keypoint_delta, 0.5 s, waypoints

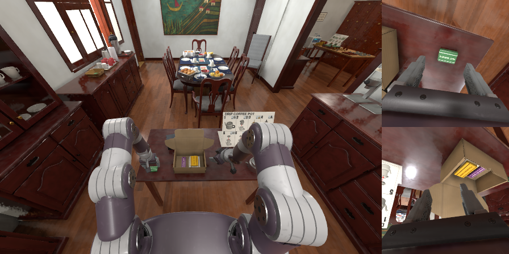R 154 689 453, -28 81 52, -78 13 -61, 59. L -263 784 441, -1 99 11, -99 0 -12, 80. Base. Camera 888, 0 69 72, 100 0 0

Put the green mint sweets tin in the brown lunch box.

R557485580422492496445476441 L487503509500499512500500505 B500500500
